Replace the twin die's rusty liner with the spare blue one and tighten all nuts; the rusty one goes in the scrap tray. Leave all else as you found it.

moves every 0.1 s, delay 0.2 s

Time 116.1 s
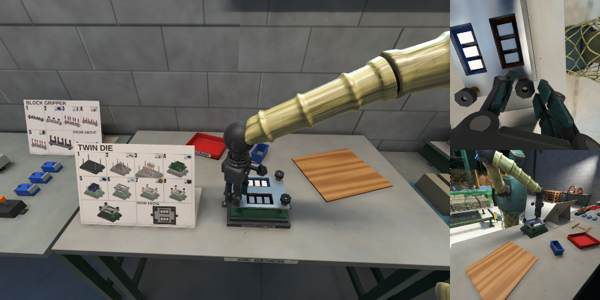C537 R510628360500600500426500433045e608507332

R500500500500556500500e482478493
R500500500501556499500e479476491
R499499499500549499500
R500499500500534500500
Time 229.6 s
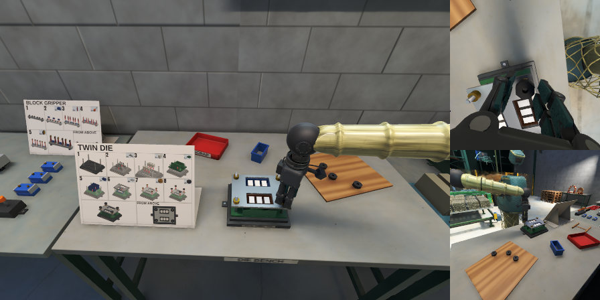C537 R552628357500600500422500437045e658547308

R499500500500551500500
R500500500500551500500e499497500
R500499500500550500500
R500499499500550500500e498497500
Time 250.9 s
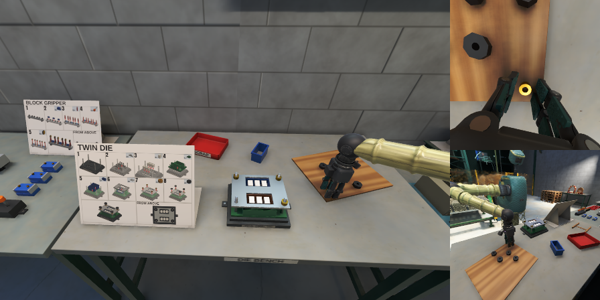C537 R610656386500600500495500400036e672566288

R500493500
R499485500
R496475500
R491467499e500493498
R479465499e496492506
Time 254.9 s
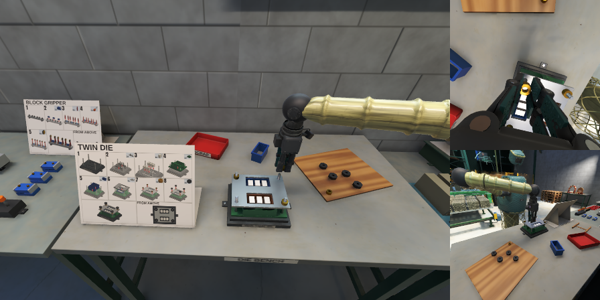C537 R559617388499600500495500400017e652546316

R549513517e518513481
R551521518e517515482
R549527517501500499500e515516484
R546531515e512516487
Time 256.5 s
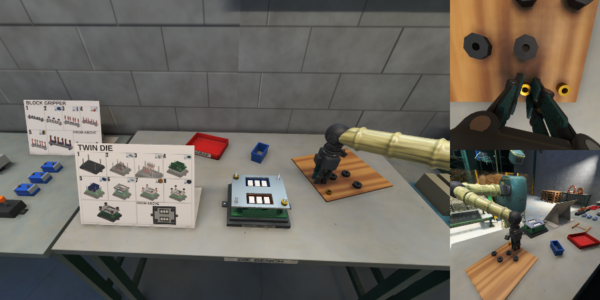C537 R607656403500600500495500400018e664565303

hold
hold
hold
R499493500
R499485499
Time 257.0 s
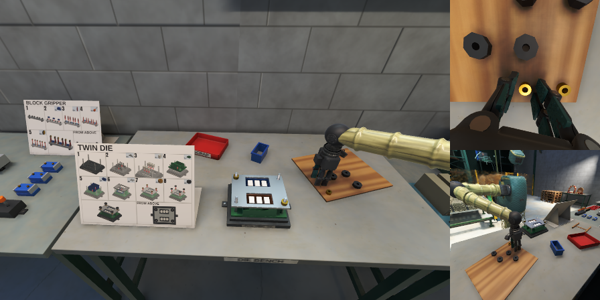C537 R607656403500600500495500400036e664565303

R496473499
R491466498
R479463497e497489502
R466465494e494490507
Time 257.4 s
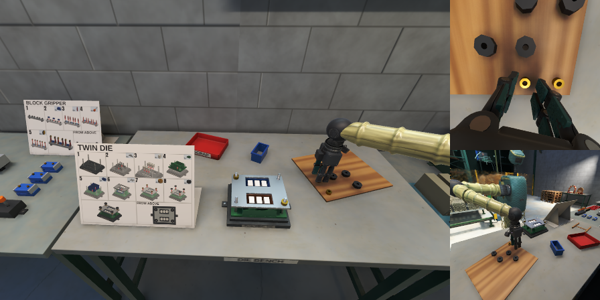C537 R605646403500600500495500400036e664561302

R459466493
R456466493
R454467492e486484516
R453470492e485486517
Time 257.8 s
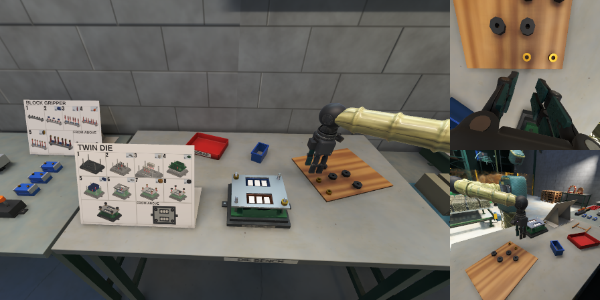C537 R589631400500600501495501400036e661555306

R451476492e481484520
R447482491e479485522
R445489491e477487524
R445495490e475491526
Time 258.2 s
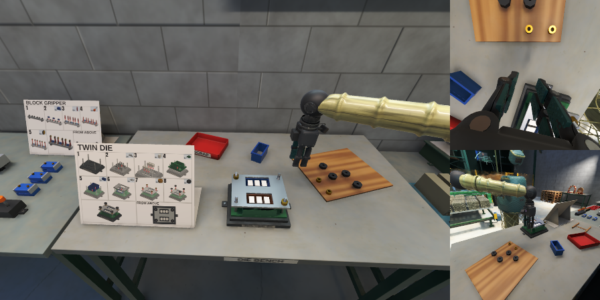C537 R568620397500600500495500400036e653548315

R445499490e473493527
R445500491e471493527
R444500491e468491527
R444500490e467491526
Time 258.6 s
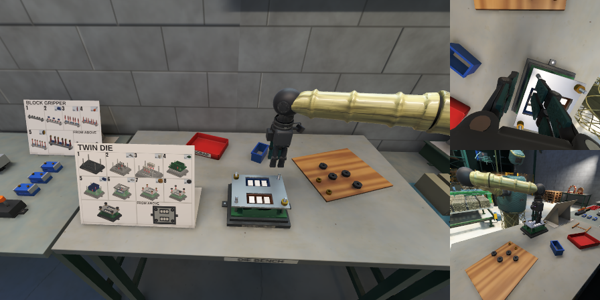C537 R541619393501600500495500400036e641544327

R446500490e464492526
R449502491e465495524
R458509493e471499520
R470517495e478505516
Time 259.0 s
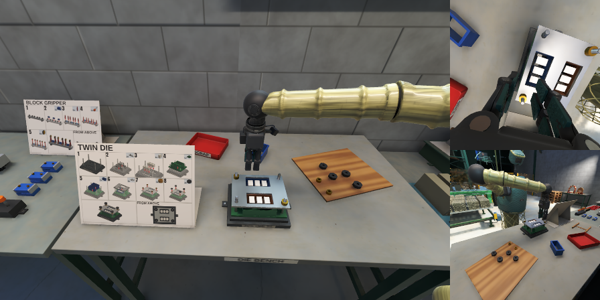C537 R521620390501600500495500400036e626540338

R484523498e488510511
R494526499e495512507
R499522499e499511504
R500516499
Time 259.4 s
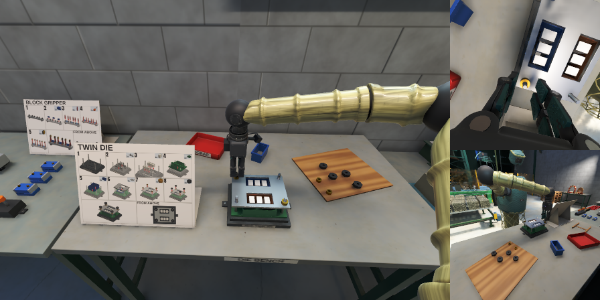C537 R512629389500600500495500400036e619544344

R500509499
hold
hold
R499499500500500500476
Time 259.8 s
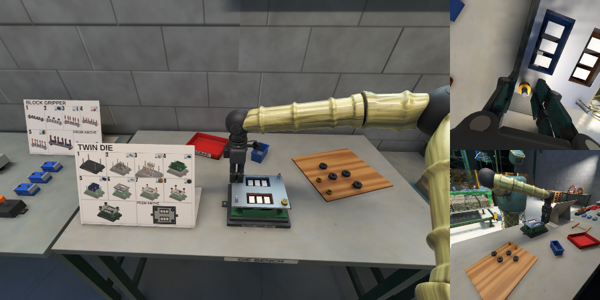C537 R512634389500600500495500400036e619546345

hold
hold
hold
hold
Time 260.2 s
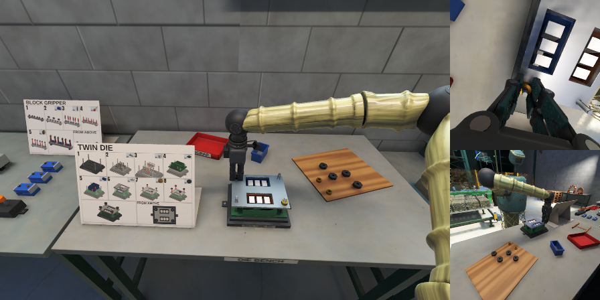C537 R512633389500600500495500400017e619546345

R500500500500500500494
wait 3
R500492500
R500484500
R500475500e502490496
R501470500e504488494
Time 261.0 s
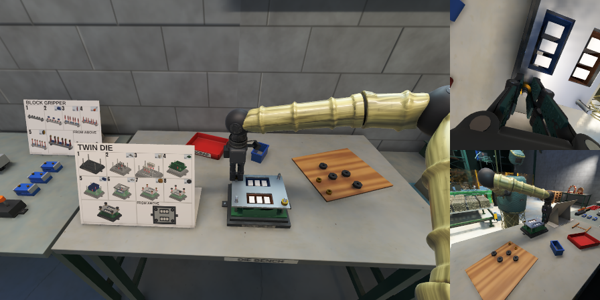C538 R512631389500600500495500400017e619544344

R508468503e507487491
R517472506e512491489
R532483512e522498485
R545495517e529503481
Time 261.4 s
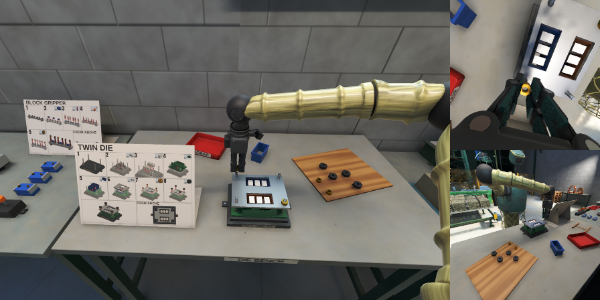C537 R515619390500600500495500400017e623539340

R552502519e532509479
R554503520e531510479
R555503520e529510479
R555503520e527509479
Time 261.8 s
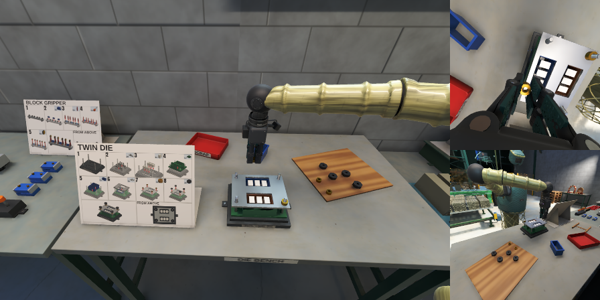C537 R537617397499600500495500400017e636542331

R555505520e525511480
R554508520e522511482
R553515520e519512484
R551520519e516512486
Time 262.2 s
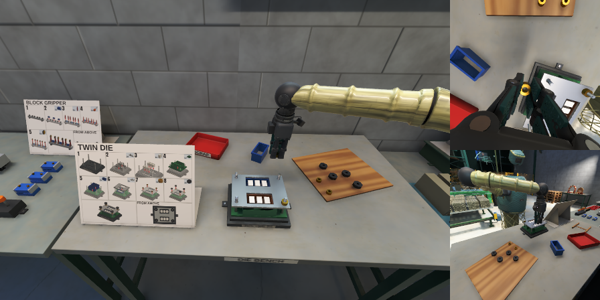C537 R561619406499600500495500400017e646547323

R549526518e514516489
R547530517e512517491
R545532517e510517493
R544533517e509516493
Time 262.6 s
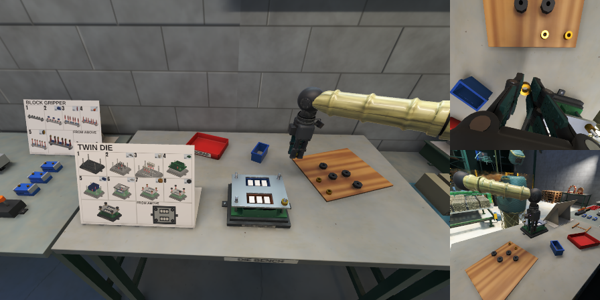C537 R583630413500600499495499400017e652554318

R539535515e506515496
R532536512e504515498
R519532507e502514500
R507529503
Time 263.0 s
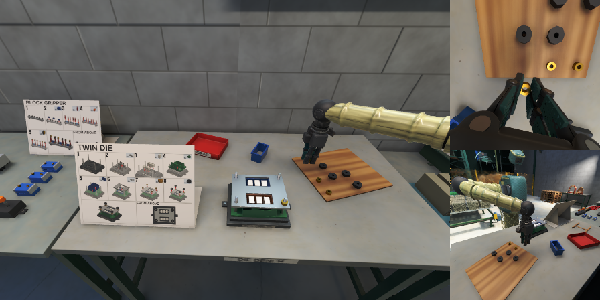C537 R601645419500600499495499400017e655561316

R500522501
R498515500
R499507500
R499502499501500500519
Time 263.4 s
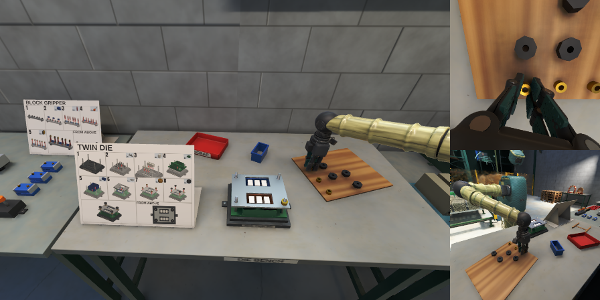C537 R603655420500600500495500400017e654564317

hold
R499500499500500500500
hold
hold
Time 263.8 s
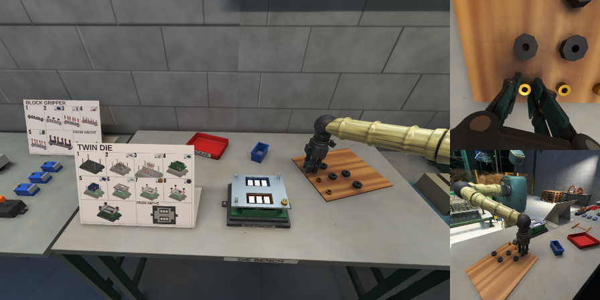C537 R603656420500600501495501400036e655564317

hold
R499491500
R499483500
R496472496e504493494
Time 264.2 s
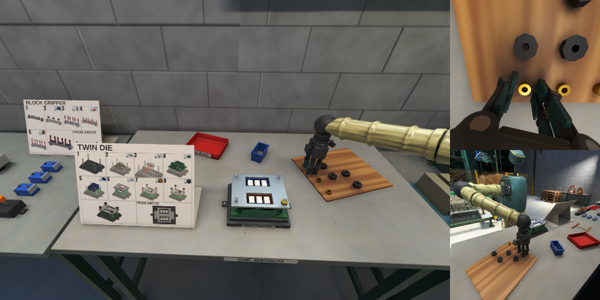C538 R603654420500600500495500400036e655564317

R492466490
R483466478
R474469468
R469471461e509489485
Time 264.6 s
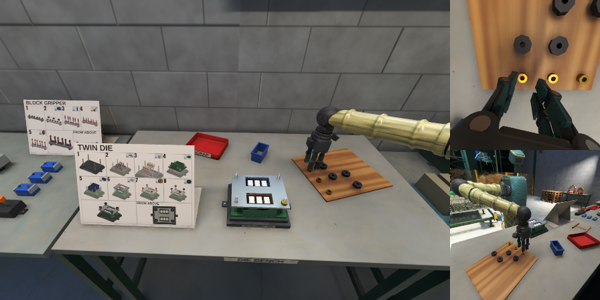C537 R597641413500600501495501400036e657559313

R468471459e508491486
R467471458e507490487
R467472458e505488489
R466475457e503489492
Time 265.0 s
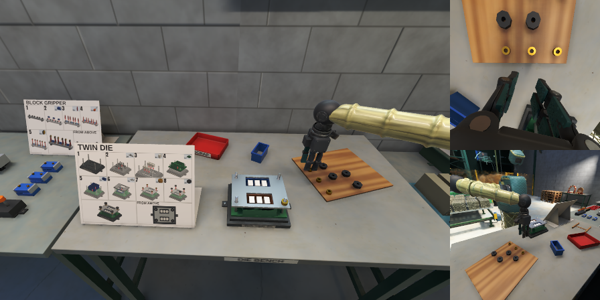C537 R585630399500600501495501400036e661554307

R465478456e502491494
R464485455e500492497
R463490454e498493500
R463495453e497494502
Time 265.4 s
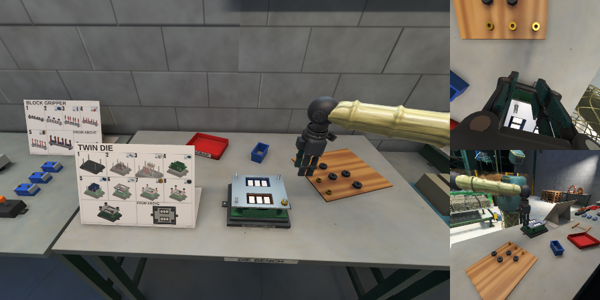C537 R569620378500600501495501400036e662550303

R464500454e495494505
R469508461e494497508
R476516471e493501510
R485524483e496506509
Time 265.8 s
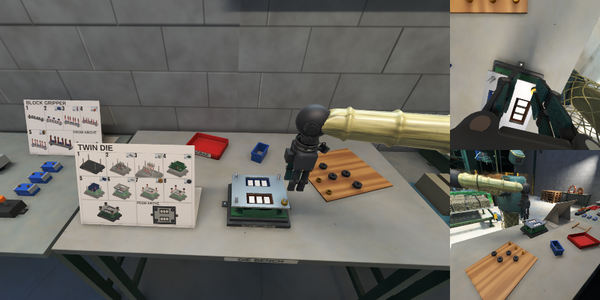C537 R556621362501600501495501400036e660548305

R493528492e498510507
R498524497e500510504
R499518499500500500476
R499509500
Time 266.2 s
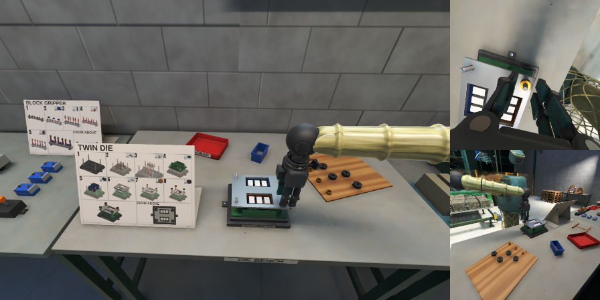C537 R552632357500600500495500400036e659551308

R499503500
hold
hold
hold
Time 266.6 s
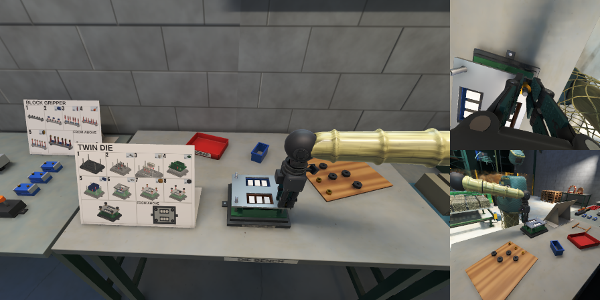C537 R552633357500600500495501400017e658552309

R500493500500500500494
R500484500
R500475499
R501470500e502491494
R506470503
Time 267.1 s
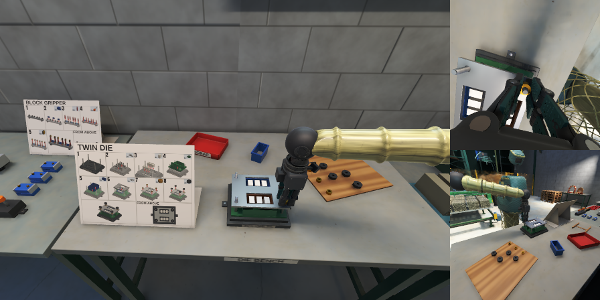C537 R552629357500600501495501400017e659549307

R515474508
R529486514
R541498518e518512475
R548508521e519518474
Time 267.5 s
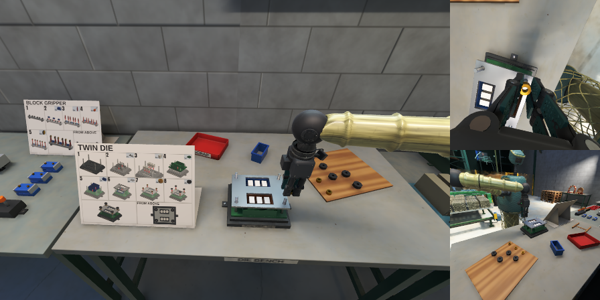C537 R559617361500600501495501400017e663548301

R550514523e518519475
R550518523
R549521523
R549522523
